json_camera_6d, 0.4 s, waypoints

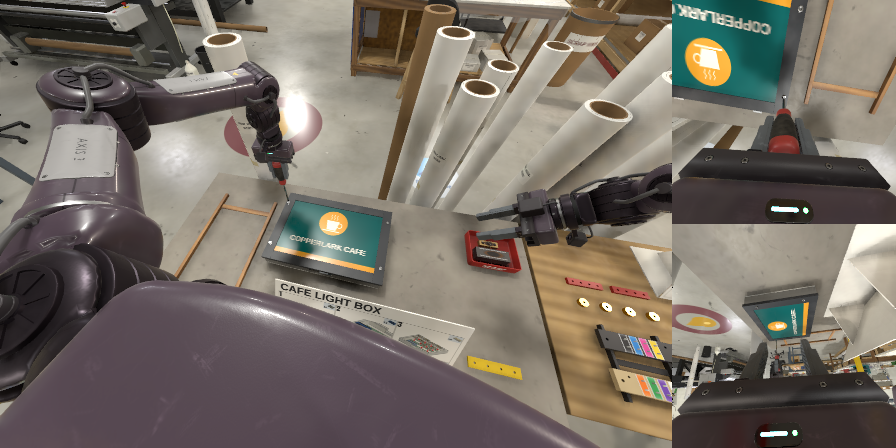R 351 5 534, -67 20 71, -31 80 -52, 47. L -184 -165 744, 0 54 84, -99 -12 8, 29. Base. Head 23 57. Camera 1628, 0 -54 -84
{"right": {"position": [0.351, 0.005, 0.534], "rotation": [0.670, 0.571, 0.474, -0.315, 0.797, -0.516], "gripper": 0.047}, "left": {"position": [-0.184, -0.165, 0.744], "rotation": [-0.148, 0.833, -0.534, -0.989, -0.123, 0.082], "gripper": 0.029}, "base": [0.000, 0.000, 0.000], "head": [0.399, 0.999]}

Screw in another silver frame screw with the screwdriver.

{"right": {"position": [0.350, 0.005, 0.534], "rotation": [0.671, 0.571, 0.473, -0.315, 0.797, -0.516], "gripper": 0.047}, "left": {"position": [-0.184, -0.164, 0.748], "rotation": [-0.805, 0.501, -0.318, -0.593, -0.676, 0.437], "gripper": 0.000}, "base": [0.000, 0.000, 0.000], "head": [0.399, 0.999]}
